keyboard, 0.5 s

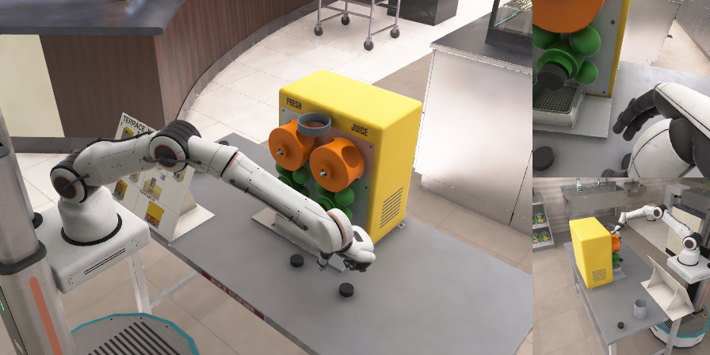R 180 1028 1111, -25 92 29, 86 8 51, 57, tips 21 27 176, 34 106 178, 9 106 178, -14 57 94, -30 56 84. Base. Camera 1135, -1 56 83, 100 1 0

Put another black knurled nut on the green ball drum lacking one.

> d27 f20 s19 k12 q19 l15
